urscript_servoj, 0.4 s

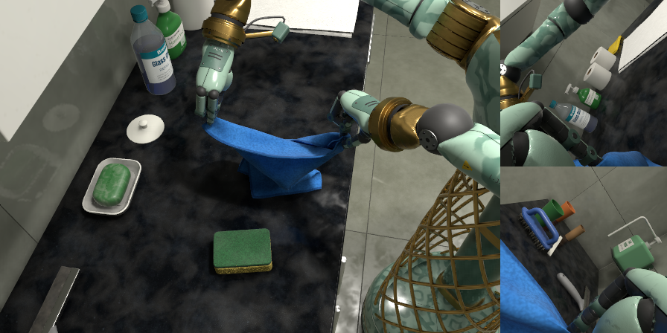R joints 120 73 76 86 -67 -57 -31, 472 -302 191, 28 2 -96, 75 62 23, 0, tips 12 27 105, 15 40 104, 5 37 53. L joints 115 9 86 97 -71 -32 -6, 331 -159 195, 17 -30 -94, 6 95 -29, 1, tips 16 -23 105, 18 -36 103, 6 -38 53. Torso joints 705. Camera 641 166 724, -26 -53 -81, -85 53 -7
servoj([2.1001, 1.2677, 1.3296, 1.5062, -1.1661, -0.9890, -0.5424]) # right
rq_move(255) # right
set_thumb([0.012, 0.027, 0.105]) # right
set_index([0.015, 0.040, 0.104]) # right
set_middle([0.005, 0.037, 0.053]) # right
servoj([2.0057, 0.1570, 1.4957, 1.6924, -1.2452, -0.5569, -0.1062]) # left
rq_move(251) # left
set_thumb([0.016, -0.023, 0.105]) # left
set_index([0.018, -0.036, 0.103]) # left
set_middle([0.006, -0.038, 0.053]) # left
set_torso([0.705])

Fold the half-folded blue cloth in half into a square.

servoj([2.1606, 1.1774, 1.3639, 1.3551, -1.1333, -0.9663, -0.5827]) # right
set_thumb([0.013, 0.039, 0.101]) # right
set_index([0.016, 0.030, 0.100]) # right
servoj([1.9160, 0.1940, 1.7350, 1.5614, -1.0445, -0.7745, -0.5999]) # left
rq_move(255) # left
set_thumb([0.014, -0.033, 0.102]) # left
set_index([0.016, -0.029, 0.100]) # left
